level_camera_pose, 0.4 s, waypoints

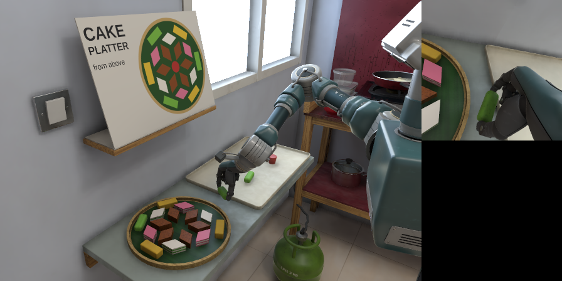R 47 601 902, -16 98 -7, -39 0 92, 38, tips 15 10 124, 15 81 126, 6 43 72, -10 41 64, -21 40 58. Base. Camera 666, 0 42 91, 100 -1 0
R512650476484598493461500592038t500500500i500500500m500500500r500500500l500500500 B500500500

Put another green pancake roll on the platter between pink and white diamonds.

R504650474486598489436500577022t500503500i500498500m500500499r500500499l500500499
